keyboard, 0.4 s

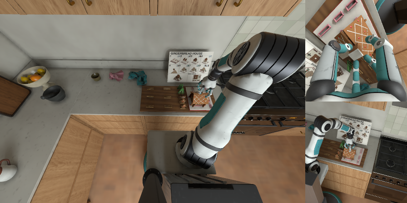R 411 666 499, 2 100 1, -100 2 0, 43, tips 0 -29 146, 48 -16 152, 18 25 147, -18 24 147, -84 -27 149. Camera 851, 0 86 51, 100 0 0

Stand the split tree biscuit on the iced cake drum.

> a13 r36 w13 e10 l1 index -5 2 -3 little 2 0 0
